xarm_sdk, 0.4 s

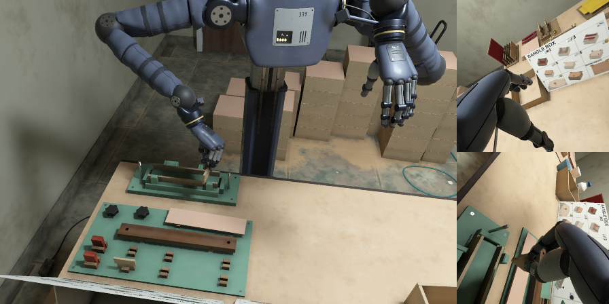R 379 -287 136, 30 -17 -94, 45 89 -2, 0, tips 15 38 124, 16 54 125, 7 45 63, -10 43 56, -22 42 51. L 576 61 463, 0 0 -100, -100 0 0, 96, tips 15 12 123, 21 -106 124, 4 -106 125, -13 -107 122, -28 -104 102. Base. Camera 1207 -367 902, -75 13 -65, 14 99 3
right.set_servo_cartesian([378.8, -286.6, 136.3, -178.8, 20.0, 153.8])
right.set_gripper_position(0)
right.move_thumb(15.3, 38.3, 123.6)
right.move_index(16.3, 54.5, 125.2)
right.move_middle(6.5, 45.0, 62.6)
right.move_ring(-10.2, 43.0, 56.1)
right.move_little(-21.8, 41.8, 51.1)
left.set_servo_cartesian([575.8, 61.4, 463.4, 179.9, 0.0, -90.0])
left.set_gripper_position(850)
left.move_thumb(15.1, 12.0, 123.1)
left.move_index(21.1, -105.7, 124.2)
left.move_middle(4.0, -106.2, 125.3)
left.move_ring(-12.6, -106.9, 121.5)
left.move_little(-28.2, -104.4, 102.2)
base.move(0.0, 0.0, 0.0)

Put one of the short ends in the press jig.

right.set_servo_cartesian([348.5, -253.5, 130.4, -178.7, 19.5, 163.2])
right.move_thumb(15.5, 44.3, 121.7)
right.move_index(17.3, 48.3, 122.7)
right.move_middle(6.5, 44.3, 63.1)
right.move_ring(-10.7, 42.6, 55.6)
right.move_little(-21.2, 41.0, 51.3)
